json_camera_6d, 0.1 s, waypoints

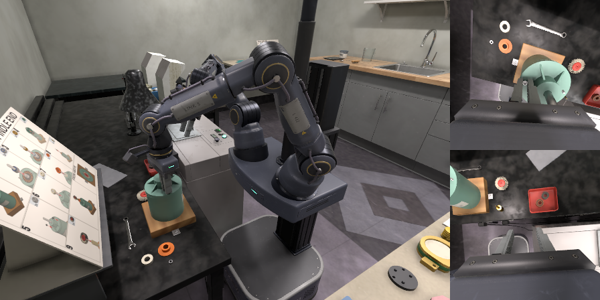R -169 -79 977, -33 90 30, -47 -43 77, 48. L -178 116 710, 1 87 49, -64 -37 68, 9. Base. Camera 1366, 0 -87 -49
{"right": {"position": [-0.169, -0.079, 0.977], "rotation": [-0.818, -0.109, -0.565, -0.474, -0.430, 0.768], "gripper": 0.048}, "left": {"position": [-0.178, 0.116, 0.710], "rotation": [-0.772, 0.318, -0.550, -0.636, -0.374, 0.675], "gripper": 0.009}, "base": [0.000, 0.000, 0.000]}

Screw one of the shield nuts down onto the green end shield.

{"right": {"position": [-0.169, -0.079, 0.977], "rotation": [-0.816, -0.115, -0.566, -0.471, -0.433, 0.768], "gripper": 0.048}, "left": {"position": [-0.179, 0.116, 0.709], "rotation": [-0.982, 0.095, -0.165, -0.190, -0.483, 0.855], "gripper": 0.000}, "base": [0.000, -0.001, -0.001]}
